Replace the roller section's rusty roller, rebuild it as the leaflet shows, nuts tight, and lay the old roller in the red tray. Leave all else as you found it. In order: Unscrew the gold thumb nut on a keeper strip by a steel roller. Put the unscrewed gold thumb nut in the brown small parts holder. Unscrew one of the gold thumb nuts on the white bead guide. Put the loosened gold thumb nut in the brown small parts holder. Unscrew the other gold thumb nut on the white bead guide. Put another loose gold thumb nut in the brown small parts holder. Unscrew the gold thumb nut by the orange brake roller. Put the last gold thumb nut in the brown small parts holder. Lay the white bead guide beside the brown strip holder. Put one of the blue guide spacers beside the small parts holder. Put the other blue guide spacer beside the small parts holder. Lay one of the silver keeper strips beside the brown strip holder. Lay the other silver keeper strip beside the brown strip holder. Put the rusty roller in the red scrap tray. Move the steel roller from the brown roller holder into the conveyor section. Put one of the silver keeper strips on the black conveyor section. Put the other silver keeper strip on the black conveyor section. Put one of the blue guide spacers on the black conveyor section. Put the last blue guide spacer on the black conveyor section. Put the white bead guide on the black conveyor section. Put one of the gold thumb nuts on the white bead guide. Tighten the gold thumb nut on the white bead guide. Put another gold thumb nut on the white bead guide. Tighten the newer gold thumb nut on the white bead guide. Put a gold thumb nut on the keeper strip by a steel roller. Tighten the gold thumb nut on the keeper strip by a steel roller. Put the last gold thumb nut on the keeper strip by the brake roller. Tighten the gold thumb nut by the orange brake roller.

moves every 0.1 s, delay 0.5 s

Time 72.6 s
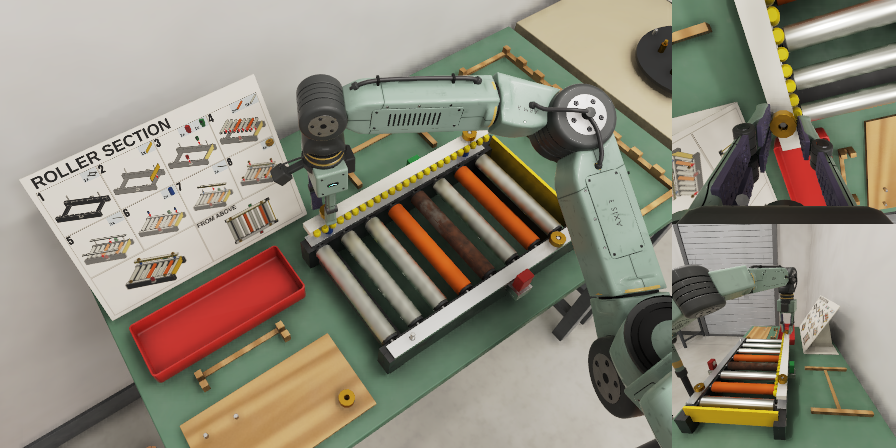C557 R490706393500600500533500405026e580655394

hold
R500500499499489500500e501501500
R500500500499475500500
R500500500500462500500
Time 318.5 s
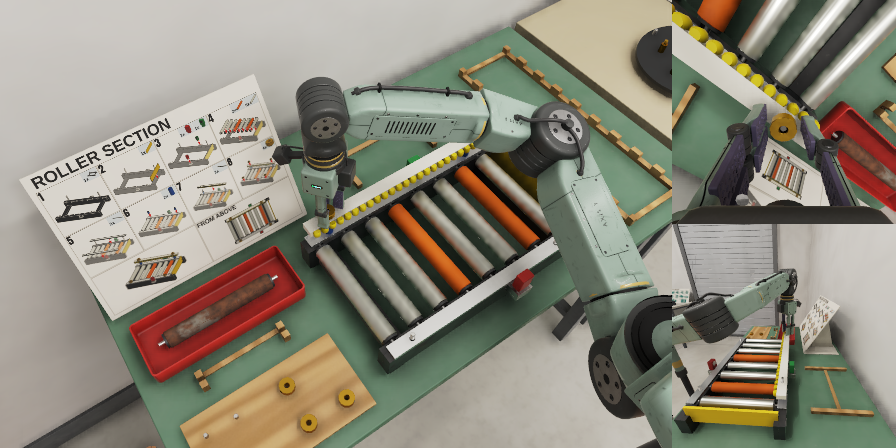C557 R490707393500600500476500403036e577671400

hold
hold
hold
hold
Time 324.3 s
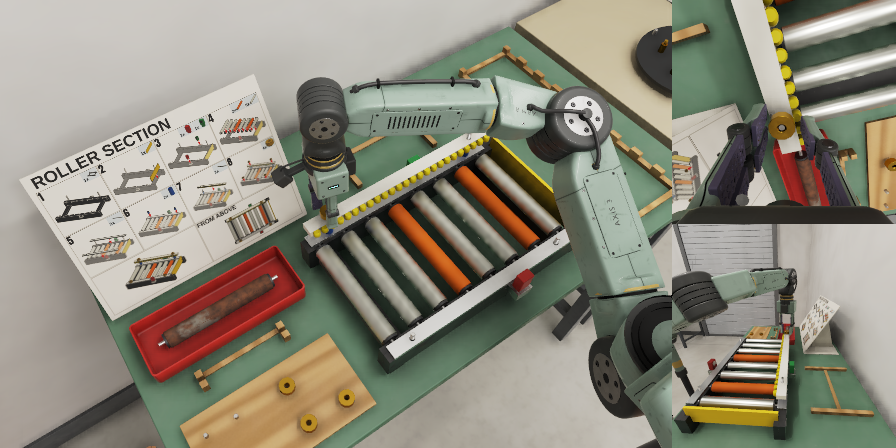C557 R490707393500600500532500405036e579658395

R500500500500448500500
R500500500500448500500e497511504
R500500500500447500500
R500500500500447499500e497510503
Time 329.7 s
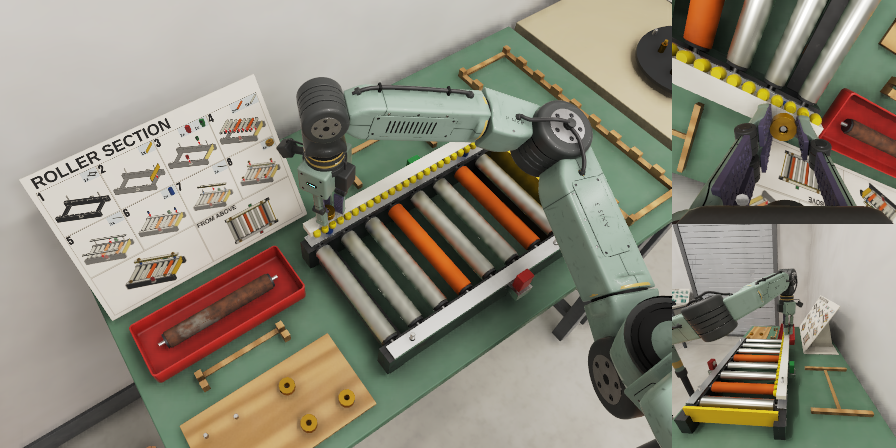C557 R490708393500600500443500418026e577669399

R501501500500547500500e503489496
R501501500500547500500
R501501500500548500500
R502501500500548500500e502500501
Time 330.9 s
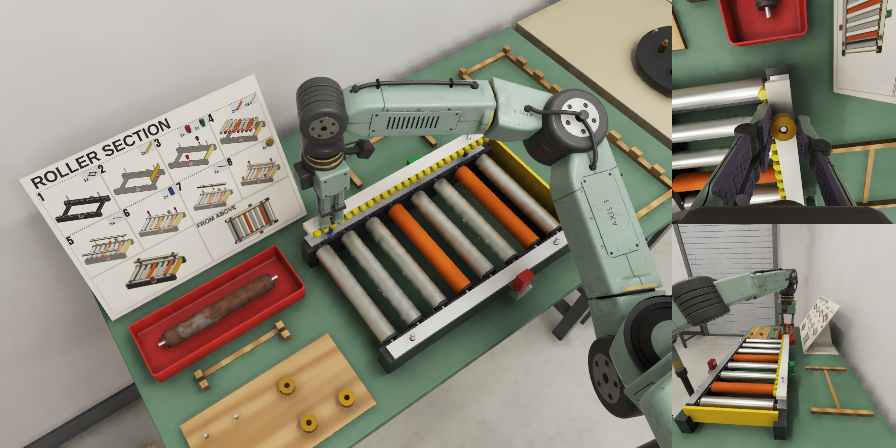C557 R490708393500600500465500594026e579660396

R501501499500529499500
R501501499500516499500
hold
hold
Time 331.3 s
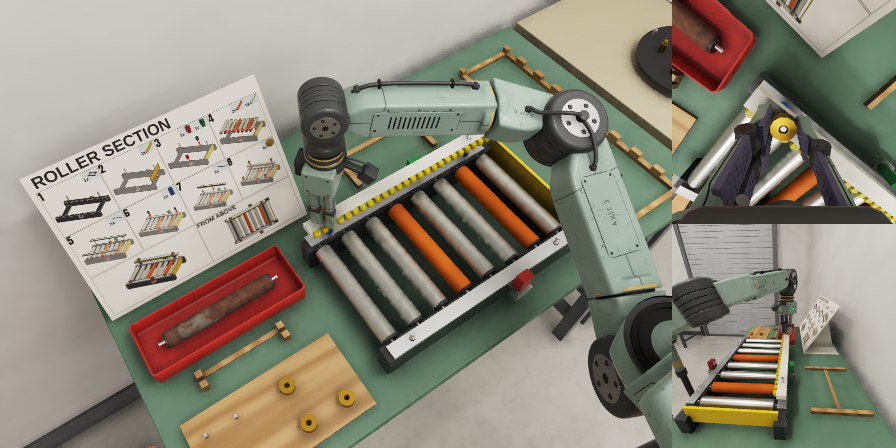C557 R490708394499600500535500594026e579661397

R501501498500519500500e500505502
R501501498500535500500
R501501498499525500500
R501501498499508500500
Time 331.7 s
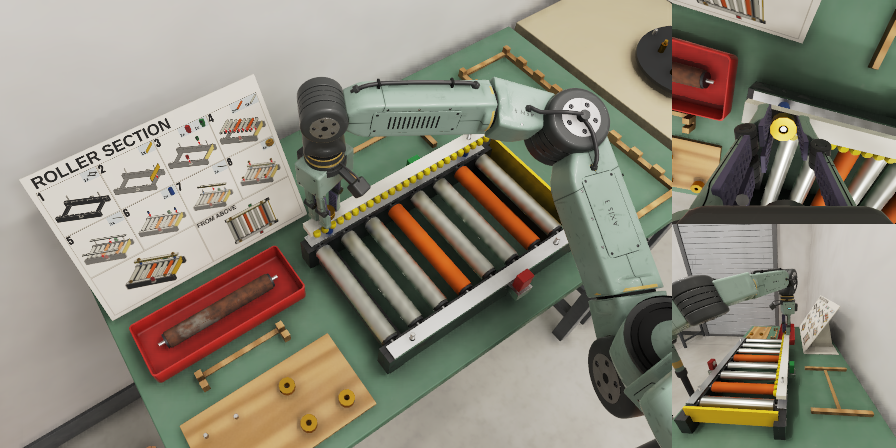C557 R490708394500600501566500575026e579660396

hold
hold
R501501498499519500500
R501501498499535500500e499504502
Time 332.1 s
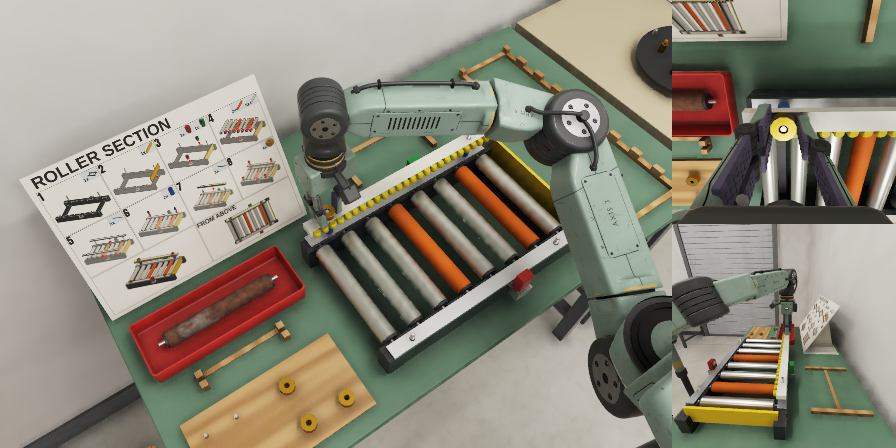C557 R490708394500600501586500551026e579660396

R501501498499525500500
R500501498499509500500
hold
hold
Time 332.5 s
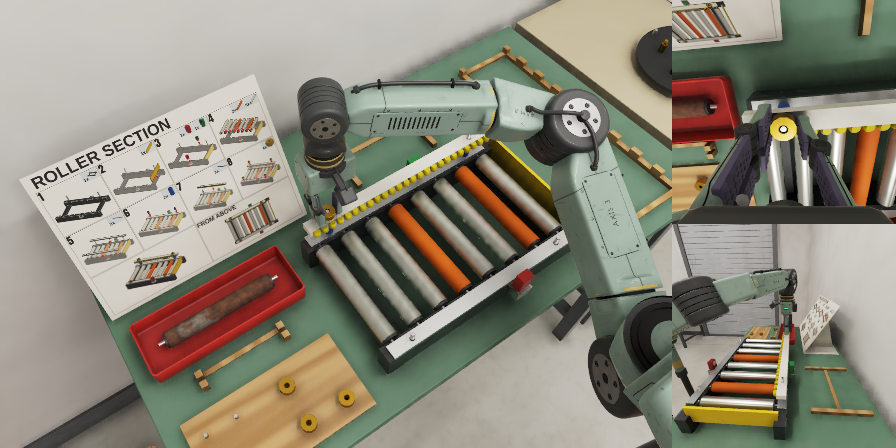C557 R490708394500600501589500545026e579660396

R500501498499519500500
R500501498499535500500
R500501498499524500500
R500501498500508500500
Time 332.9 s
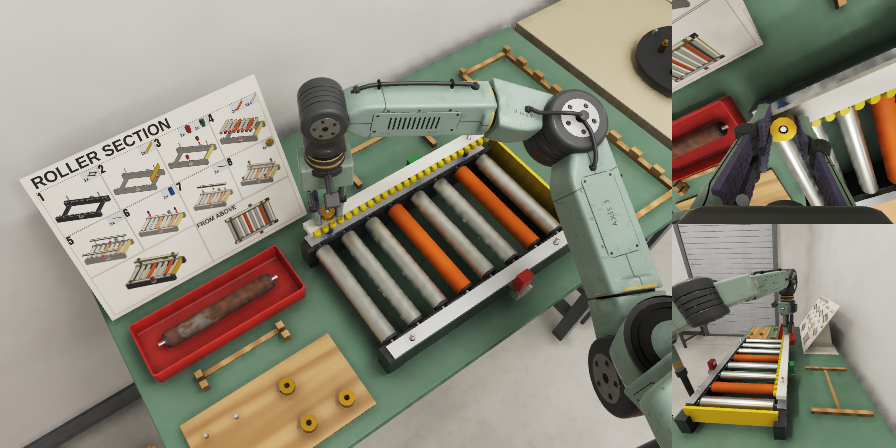C557 R490708394500600501599500515026e579661397

hold
hold
R500501499499519500500e499508503
R500501499499535500500
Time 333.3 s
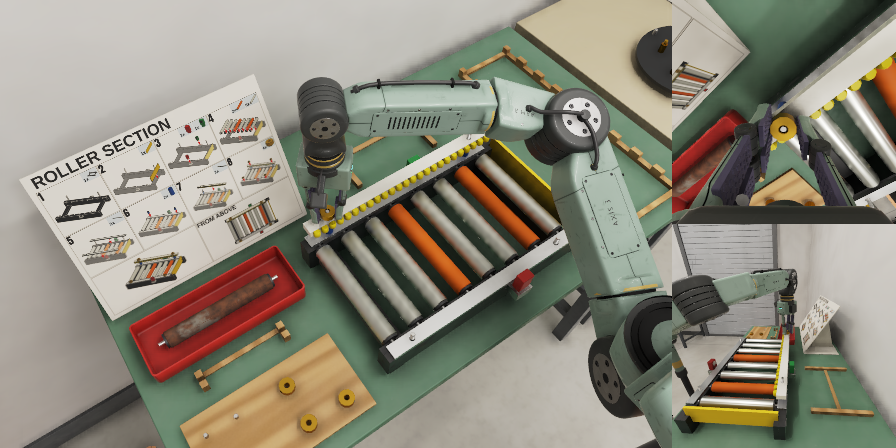C557 R490708394500600501599500484026e579660396

R500501499499526500500
hold
R500501499500502500500
hold
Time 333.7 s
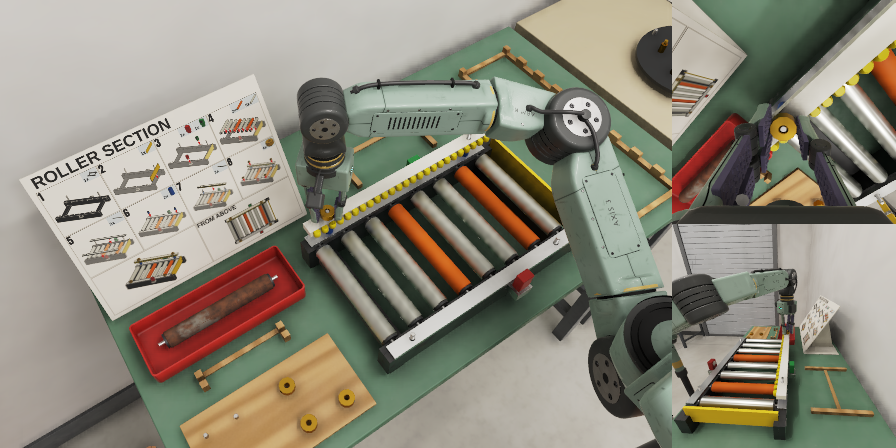C557 R490708394500600501597500477026e579659396

hold
R500501499500519500500
R500501499500535500500
R500501500500526500500
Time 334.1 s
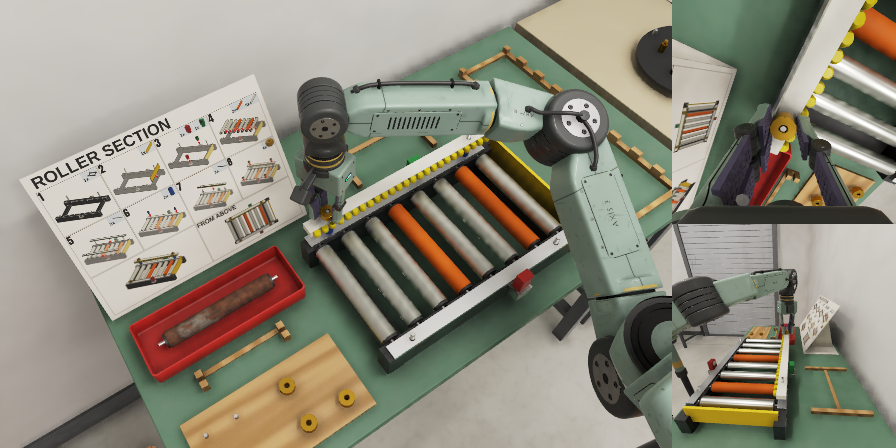C557 R490708393500600500586500449026e579660396

R500501500500511500500
hold
R501501500
R501501500500504500500
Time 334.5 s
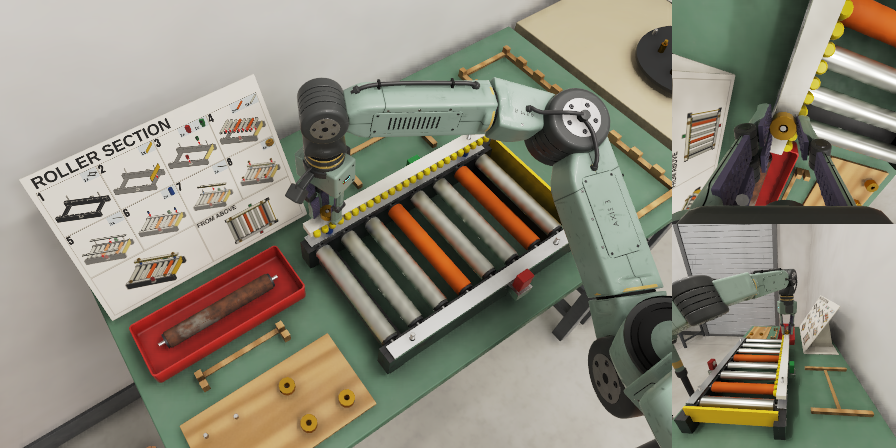C557 R490708393500600500575500434026e579660396

R501501500500520500500e501493497
R501501500499534500500
R501501500500525500500
hold
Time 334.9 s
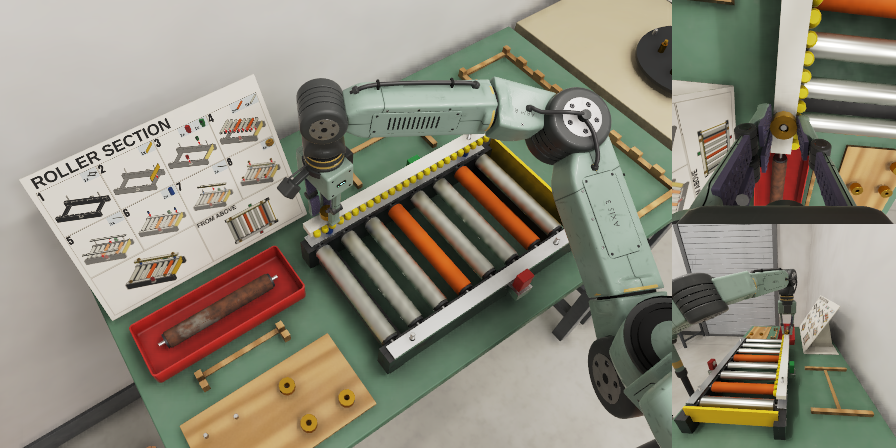C557 R490708393500600501563500422026e579659396

R501501500500503499500
hold
hold
R501501500500500500515
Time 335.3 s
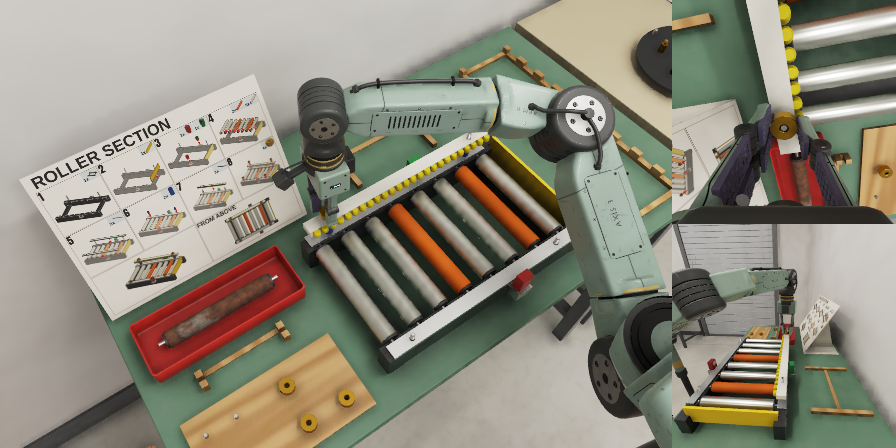C557 R490708393500600500537500407026e580657395

R501501500500500500510
hold
hold
R500499500500498500500
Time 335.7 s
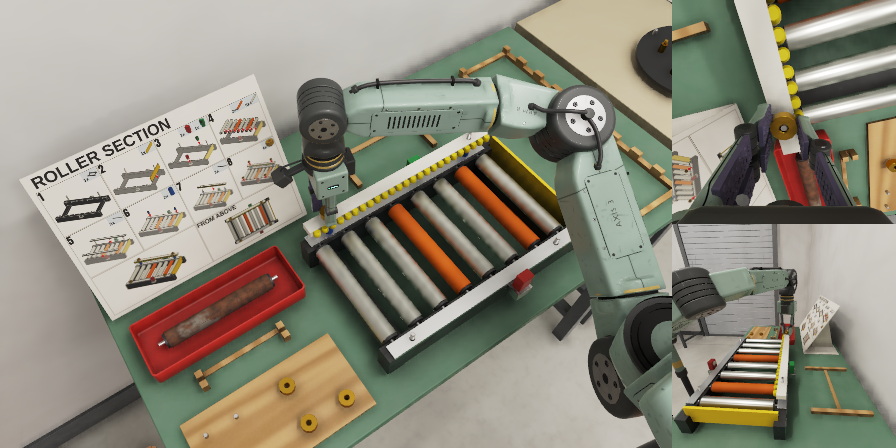C557 R490708393500600500533500406026e580656394

R500499500500489500500
R500500500500478500500e499503502
R499500500500466500500
R500500500500457500500e498510504
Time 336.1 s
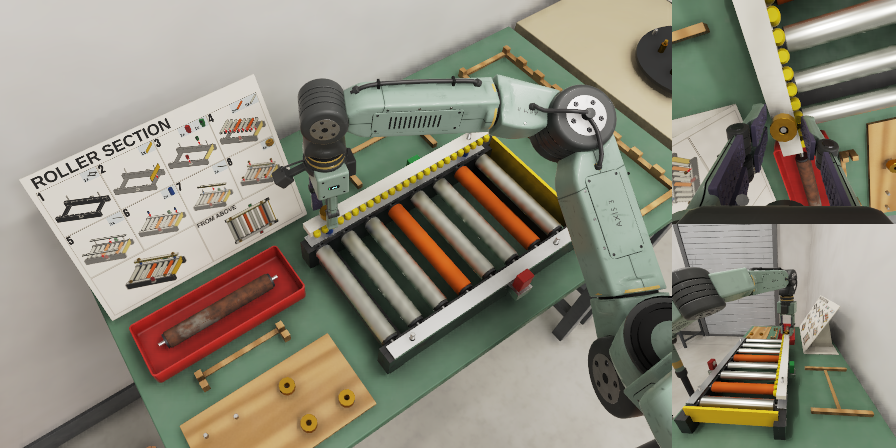C557 R490708393500600500533500405036e580656395

R500501500500453499500
R500500500500452500500e498510504
R500500500500452500500
R501500500500454500500
